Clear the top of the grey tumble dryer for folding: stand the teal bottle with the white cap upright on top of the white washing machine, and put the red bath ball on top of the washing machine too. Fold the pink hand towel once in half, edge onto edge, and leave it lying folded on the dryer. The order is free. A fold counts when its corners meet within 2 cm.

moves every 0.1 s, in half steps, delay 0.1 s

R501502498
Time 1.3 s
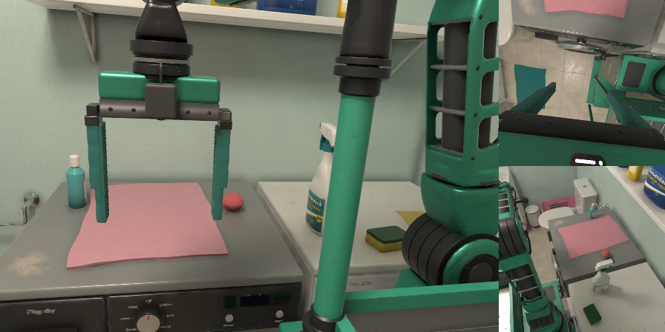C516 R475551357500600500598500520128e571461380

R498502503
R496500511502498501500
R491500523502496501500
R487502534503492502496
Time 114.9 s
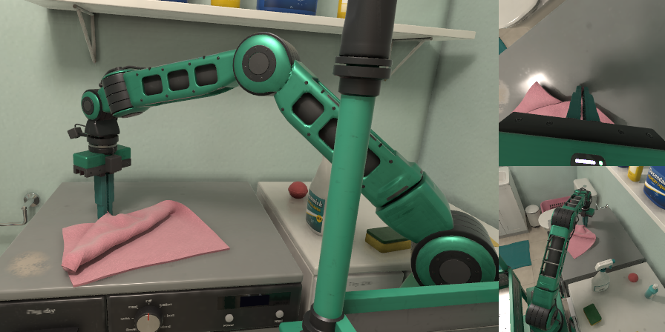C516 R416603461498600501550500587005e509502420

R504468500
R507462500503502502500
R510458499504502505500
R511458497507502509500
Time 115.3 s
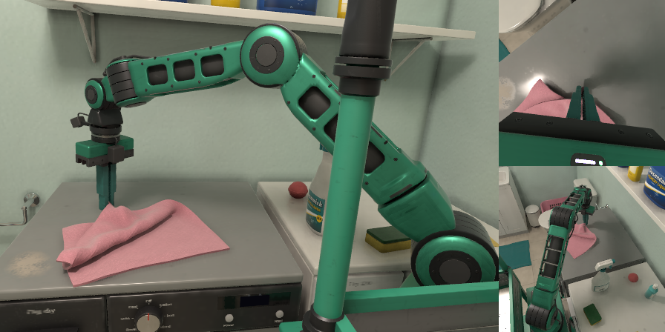C516 R417595462495600503551500586005e512499419

R512456496507502511500
R512456491507502511500
R516458489506502510500
R520460486507504509500
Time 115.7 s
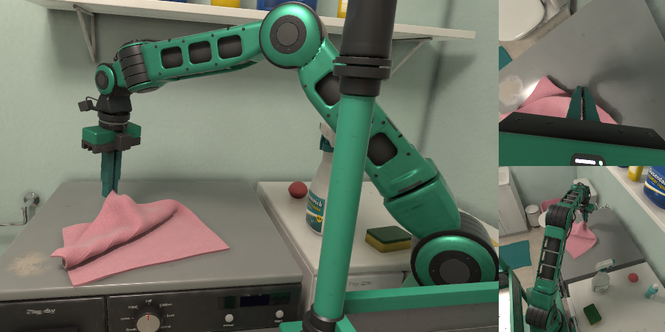C516 R420586461488599508552500585005e519490416

R522460487508504510500
R523462486509504512500
R527464486509504512500
R528468484507504511500
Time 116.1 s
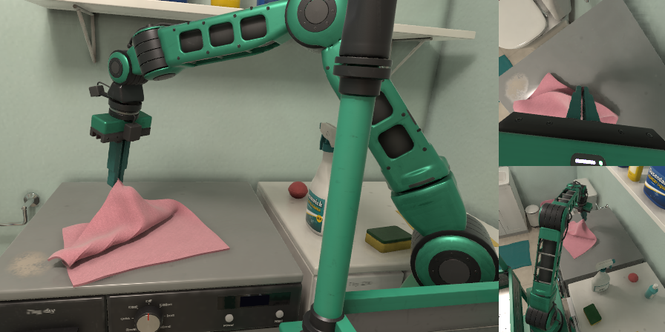C516 R424578459480597514555500584005e529481412

R529470482508504510500
R533470485508506510500
R533474485509506512500
R534476486509506512500
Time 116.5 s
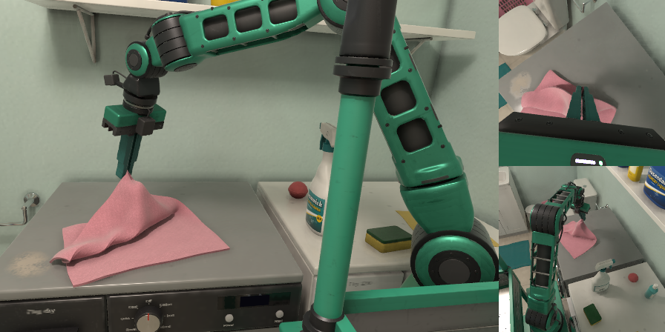C516 R430572456473594520558500582005e540474407

R536478482510506511500
R537482480510506511500
R537486480510506511500
R539488481510508511500
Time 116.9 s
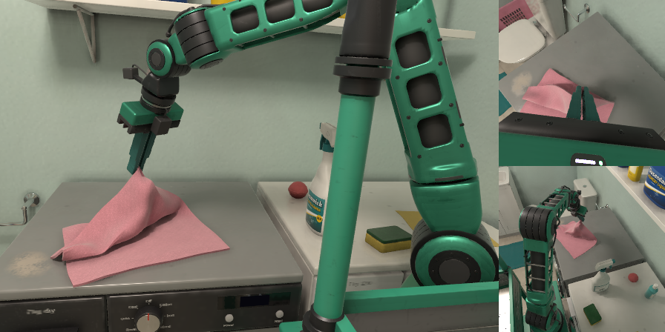C516 R438567453465590527561499579005e552467401

R537490480508508510500
R540492480508508510500
R542494481510508511500
R542496481510508511500
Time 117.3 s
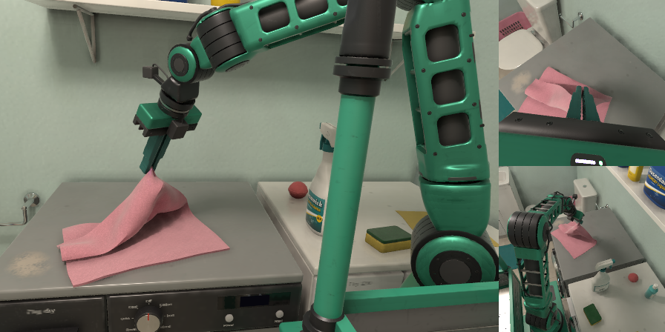C516 R446565449460585535565500576005e563464396

R542496481510510511500
R540500480510510511500
R539504481511512509500
R538510483509512508500
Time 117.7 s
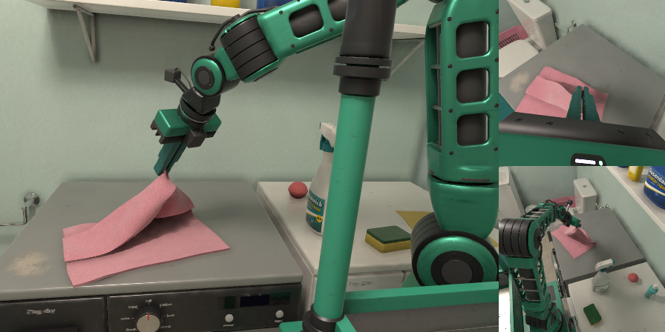C516 R455565446456578543570500572005e572461390

R537512480509512508500
R534512486509510505500
R527512486507510504500
R522512487507508504500
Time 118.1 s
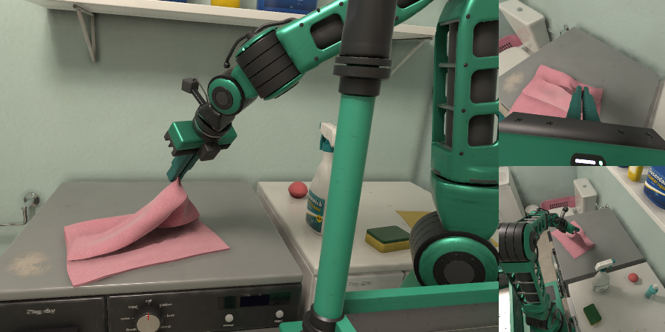C516 R462567443455573551575499566005e577460387

R515510490505506503500
R511508493
R506504494502502501500
hold
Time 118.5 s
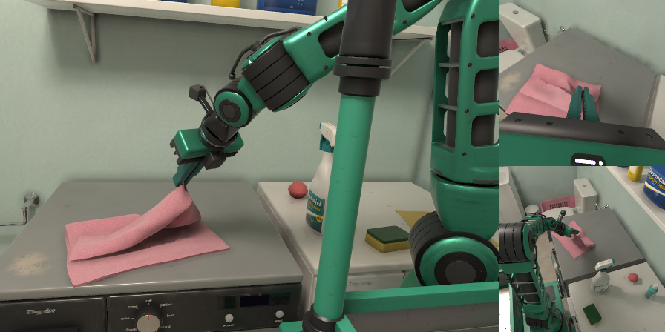C516 R465569442455571555577499564005e577460386

hold
hold
R500496500
R500492504501502503500
R501486510502502504500
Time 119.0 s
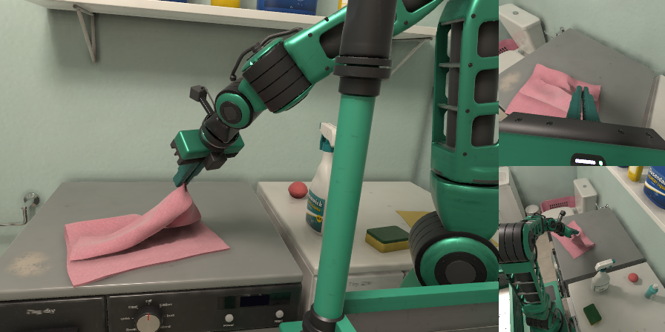C516 R465568442455570555577499563005e577460386

R501482514505502503500
R501476517505502503500
R502474520507504504500
R501470526506506506500
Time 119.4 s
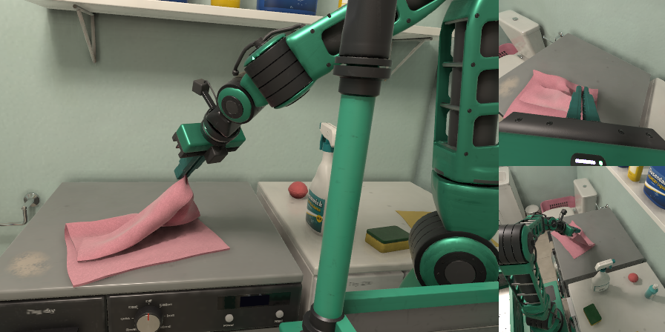C516 R465564445454568557578500563005e579460386

R500466531508506507500
R501464533508504507500
R501466533509504505500
R501468533509504505500
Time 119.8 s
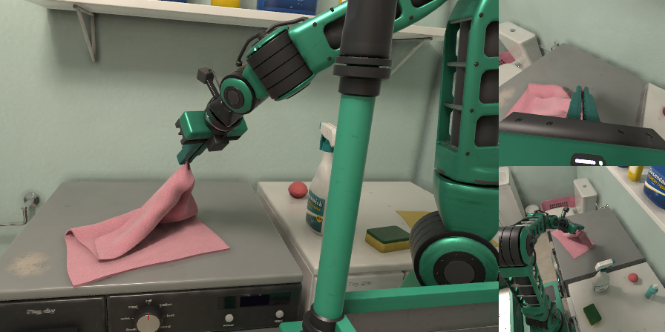C516 R466557452453563562580501560005e581460386

R500466531509506505500
R503464530509506505500
R502468532507504504500
R500472535509504505500
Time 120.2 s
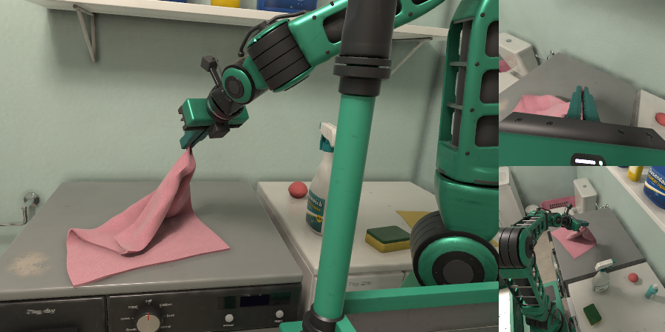C516 R466550459453558567582500557005e582460386

R498478538509506505500
R495486539509506505500
R497494540507504504500
R494500541507504504500
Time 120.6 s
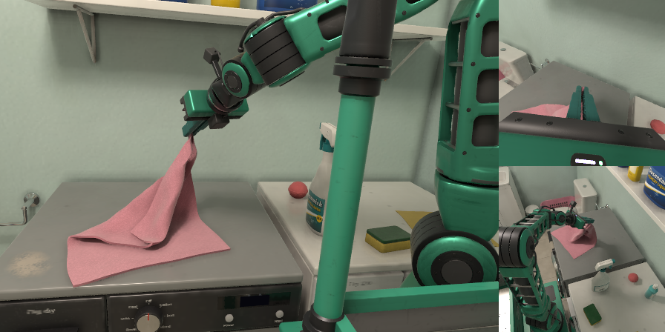C516 R465545467454553571584500555005e581460387

R493502535507504504500
R491504530505504503500
R495502520505502503500
R498502515
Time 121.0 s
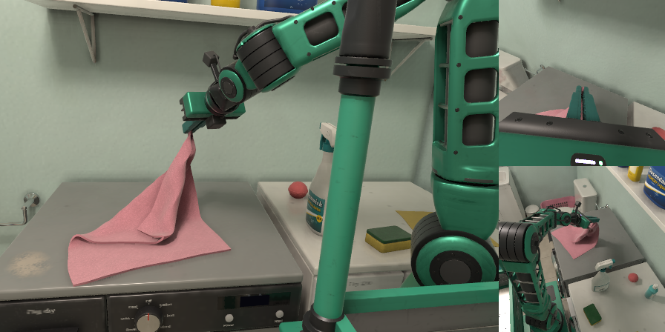C516 R464545476454549574585500553005e576460389

R498502511
hold
hold
hold
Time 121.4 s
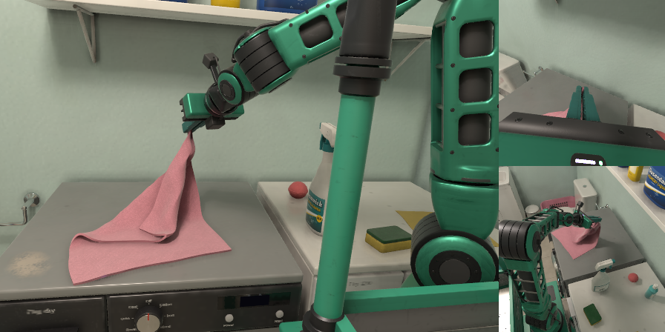C516 R463546479454547575585500553005e575461390

hold
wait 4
R499504502500502500500
R496508507497504501500
R494514510496504500500
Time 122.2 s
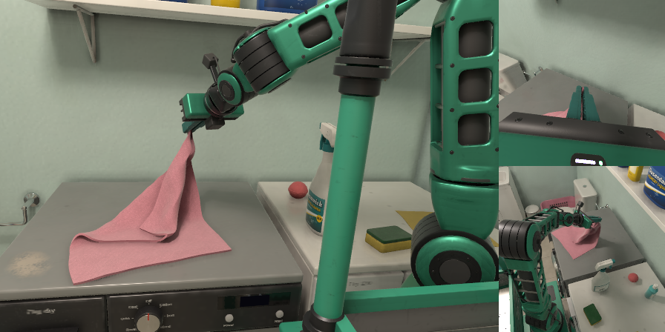C516 R463546479454548575585500552005e575461390

R493516512493504496500
R491520518491506495500
R488522523491508495500
R485526528489508496500
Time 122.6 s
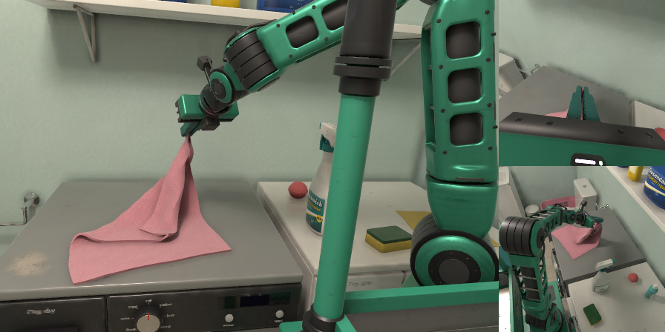C516 R461550483458553574587501549005e571462393

R483530532487510495500
R484532535487510495500
R484532530487510495500
R486532531485508494500
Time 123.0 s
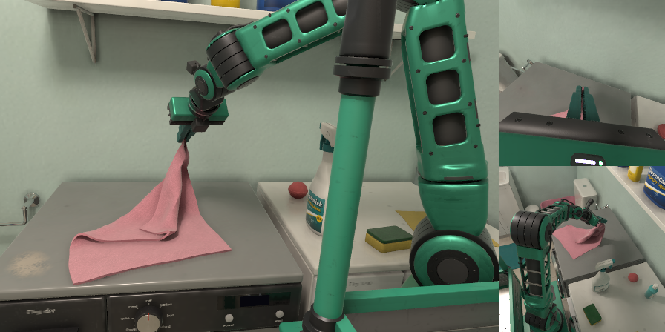C516 R458556490465561571590501543005e562464398

R489534531485508494500
R490536532487510495500
R490534529487510495500
R489534531485510494500
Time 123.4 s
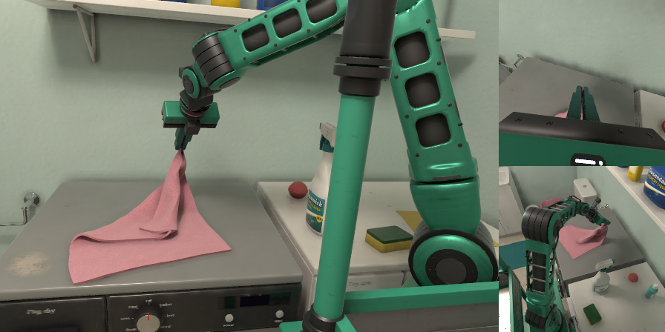C516 R455563497473570567593501537005e554467404

R488534532485512494500
R488534532486512496500
R488534532485514498500
R489534533483514497500
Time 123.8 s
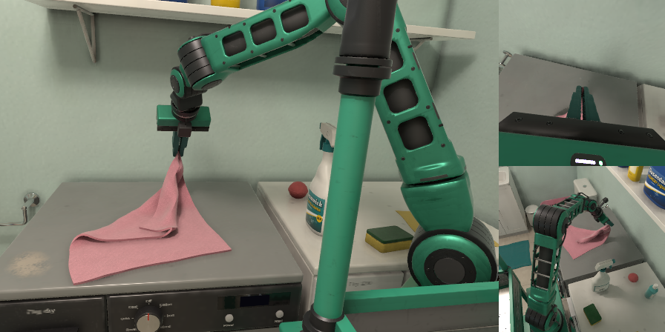C516 R453570504481577560596501529005e545472411

R487536534483514497500
R488534532483512497500
R489534531483514497500
R491534530483514497500
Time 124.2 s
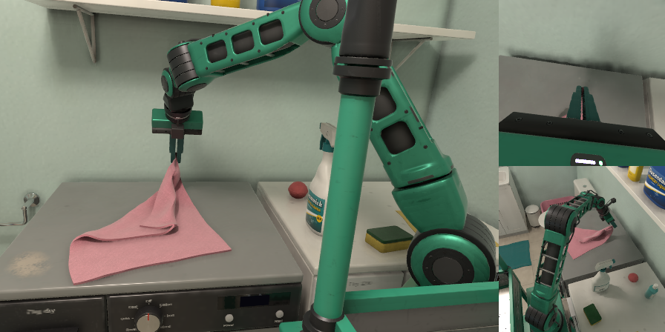C516 R450577512489585551598501519005e536479419

R493536531485514498500
R492536533485514498500
R493534531483514497500
R495534532482512499500
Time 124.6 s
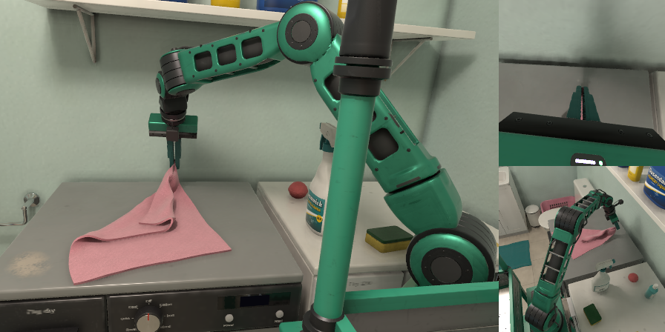C516 R448585519496591542600501509005e528488427

R497532533484512500500
R495534532486512501500
R495534532486510501500
R497532528487510502500
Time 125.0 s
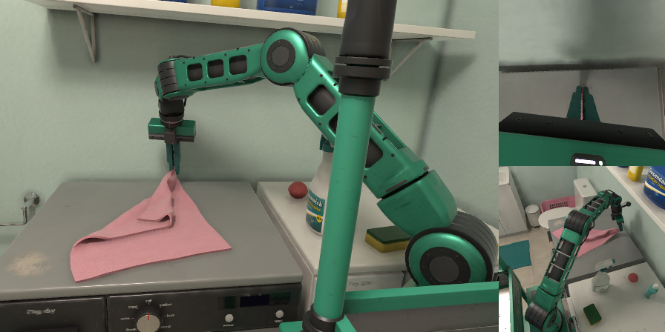C516 R447592526499595531600500501005e522498437

R497528524490508501500
R498524520491508499500
R499518513493506500500
R499514509495504501500
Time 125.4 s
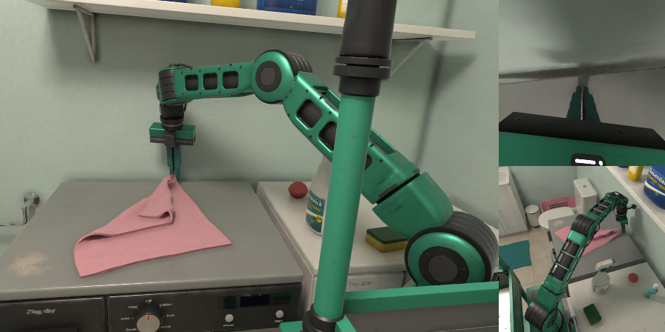C516 R446597531501597523600500495005e518508444

R501510505497502501500
R501508503497502501500
hold
R502500497
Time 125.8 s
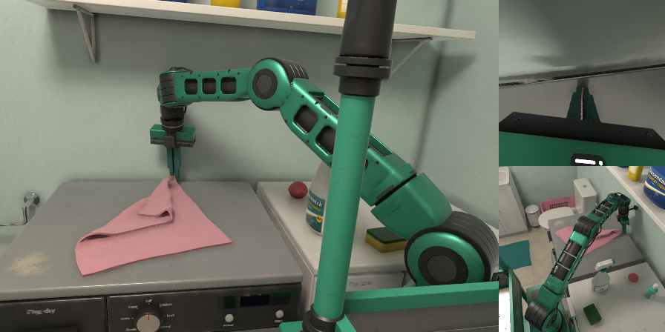C516 R446599533501598521600501493005e516512446

hold
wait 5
R504502498
R504506498500500500515
R502508497
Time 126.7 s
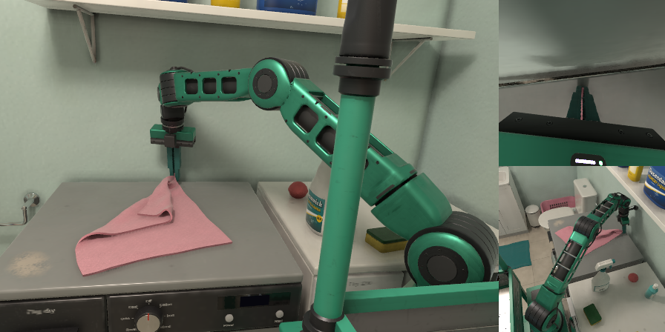C516 R446599533501598521600501493005e517512447

R500510496500500500540
hold
hold
hold
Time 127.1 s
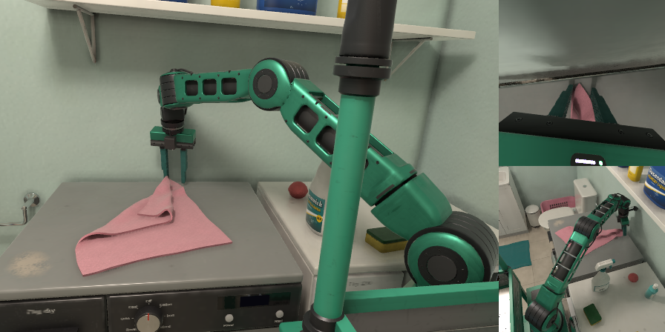C516 R446600532501598520600500494045e517512447

R501500498500500500505
hold
R502500497
R503492495
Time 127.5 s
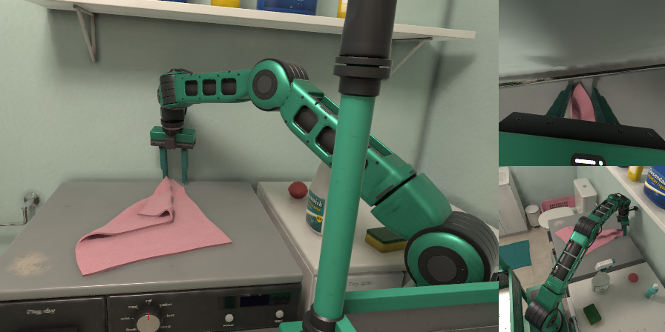C516 R446600533501598520600500494050e516512447

R503484495500502500505
R501470491
R498458487500500500503
R498444480
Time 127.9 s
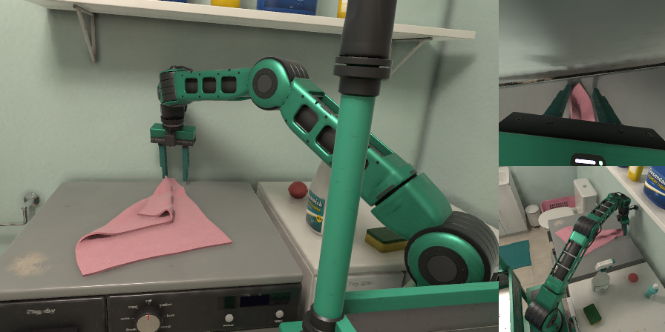C516 R446597532501598520600500493055e516511446

R497446477
R499466483
R502488492
hold
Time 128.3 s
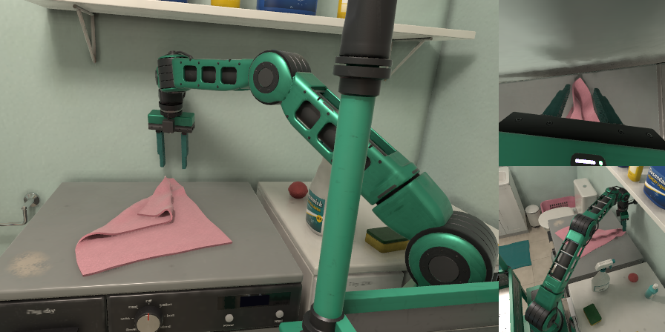C516 R445587529501598520600501493058e517508442

hold
R500500493500496500500
R498496487500494500505
R499492478498488499500
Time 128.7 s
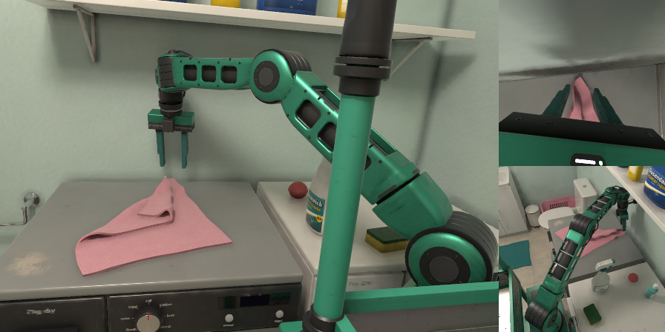C516 R445586528501598520600500495058e517508442

R500488472498484499500
R500482465498478499500
R499478460497472498503
R498480457494470499500
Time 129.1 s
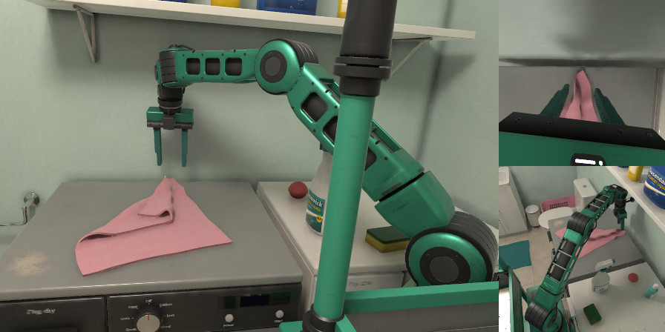C516 R445583522499598519600499509066e519503439

R496482456494468499500
R496488460497466498500
R497494463498466496500
R497496466498468496500
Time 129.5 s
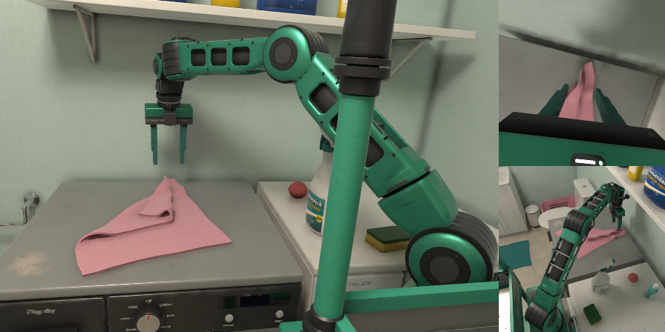C516 R444580514497599515595498532066e523497436

R494496466498468496504
R494494466498466496500
R495496469498466496505
R497496470498468496500
